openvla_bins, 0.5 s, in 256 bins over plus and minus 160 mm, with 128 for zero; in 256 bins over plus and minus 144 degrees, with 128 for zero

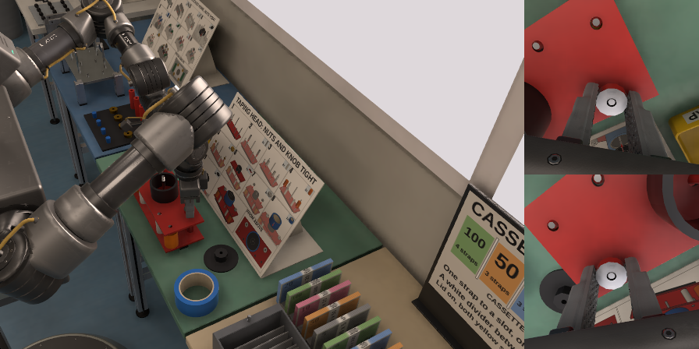R -186 87 1335, -7 74 66, -17 -67 73, 27. L -280 -27 1455, -7 75 66, 21 -64 74, 27. Camera 1064, 6 -75 -66

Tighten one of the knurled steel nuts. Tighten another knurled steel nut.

128 128 128 124 170 166 0 128 129 128 124 170 166 0
